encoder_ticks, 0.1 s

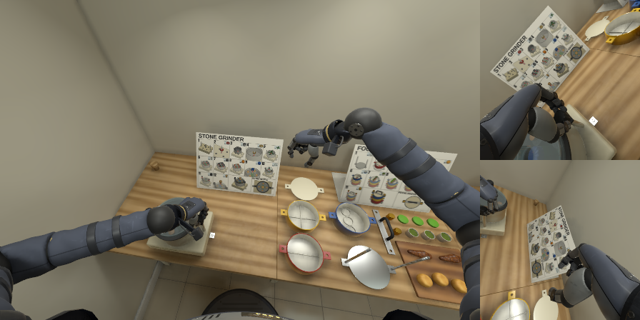R joints 47 51 -42 109 70 -71 -2, 530 -199 377, 0 0 -100, 70 71 0, 27, tips 14 18 124, 15 75 126, 6 44 74, -10 40 66, -22 39 60. L joints 32 54 -74 119 16 -52 52, 410 151 174, 0 0 -100, -90 45 0, 17, tips 18 -29 124, 24 -59 125, 6 -62 125, -10 -43 56, -22 -42 51. Torso joints 921. Base. Head 0 49. Camera 127 0 830, 66 0 -75, 0 -100 0
2581,2630,1565,3285,2844,1239,2023,27,14,18,124,15,75,126,6,44,74,-10,40,66,-22,39,60,2411,2658,1203,3406,2234,1460,2639,17,18,-29,124,24,-59,125,6,-62,125,-10,-43,56,-22,-42,51,921,0,0,2048,2049,2602

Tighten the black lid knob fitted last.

2582,2629,1565,3284,2843,1239,2022,27,14,17,124,15,75,126,6,44,74,-10,40,65,-22,40,59,2429,2668,1190,3399,2266,1491,2594,2,15,-62,109,21,-45,118,5,-47,118,-10,-43,56,-22,-42,51,921,0,0,2048,2047,2601
